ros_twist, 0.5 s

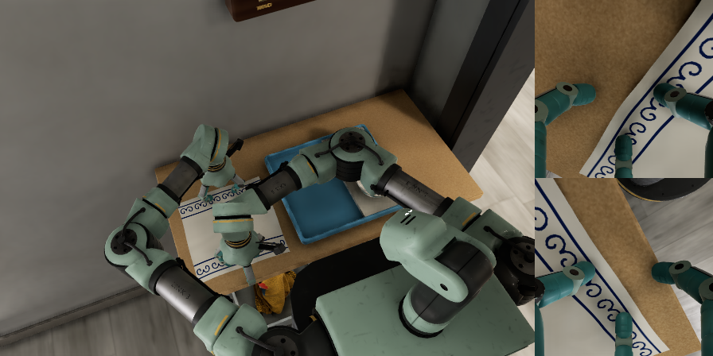R 332 210 16, -3 0 -100, -50 86 2, 60, tips 0 -38 147, 32 19 146, -33 19 147. L 569 203 18, 15 0 -99, -50 -86 -8, 62, tips 0 39 146, 33 -19 147, -34 -20 146. Base. Camera -74 246 1006, 53 -15 -84, -35 -94 -5

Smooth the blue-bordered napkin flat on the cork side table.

right_twist: {linear: {x: 0.005, y: 0.001, z: 0.000}, angular: {x: 0.00, y: 0.00, z: 0.00}}
right_gripper: {position: 0.046}
right_thumb: {thumb_x: 0.000, thumb_y: 0.001, thumb_z: 0.004}
right_index: {index_x: 0.008, index_y: 0.003, index_z: 0.007}
right_middle: {middle_x: -0.007, middle_y: 0.004, middle_z: 0.006}
left_twist: {linear: {x: -0.005, y: 0.000, z: -0.005}, angular: {x: 0.00, y: 0.00, z: 0.00}}
left_gripper: {position: 0.045}
left_thumb: {thumb_x: 0.000, thumb_y: 0.000, thumb_z: 0.003}
left_index: {index_x: 0.008, index_y: -0.004, index_z: 0.005}
left_middle: {middle_x: -0.005, middle_y: -0.002, middle_z: 0.005}
cmd_vel: {linear: {x: 0.000, y: 0.000}, angular: {z: 0.000}}
